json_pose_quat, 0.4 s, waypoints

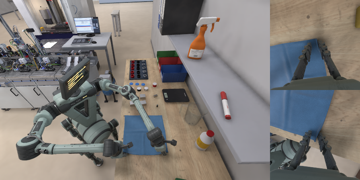R 610 20 26, -5 34 -94, 70 -66 -27, 26. L 784 196 27, 21 25 -94, 71 -71 -3, 26. Camera 879 -119 826, -53 50 -69, 71 71 -4
{"right": {"position": [0.610, 0.020, 0.026], "rotation": [0.170, -0.909, -0.377, -0.046], "gripper": 0.026}, "left": {"position": [0.784, 0.196, 0.027], "rotation": [0.079, -0.912, -0.376, -0.147], "gripper": 0.026}}

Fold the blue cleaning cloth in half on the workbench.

{"right": {"position": [0.602, 0.027, 0.070], "rotation": [0.125, -0.915, -0.381, -0.044]}, "left": {"position": [0.776, 0.204, 0.071]}}
